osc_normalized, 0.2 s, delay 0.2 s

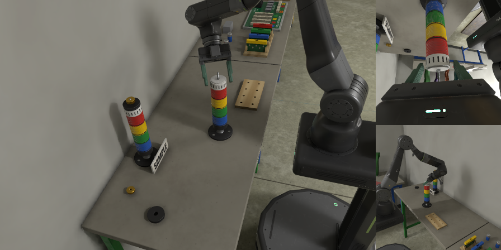R 465 -11 258, -32 65 -69, -90 -44 0, 76. Base. Camera 200 856 911, 31 -66 -69, -94 -34 -10

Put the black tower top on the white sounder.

[0.000, -0.006, 0.113, 0.000, 0.000, 0.000, -0.38, 0.000, 0.000, 0.000]
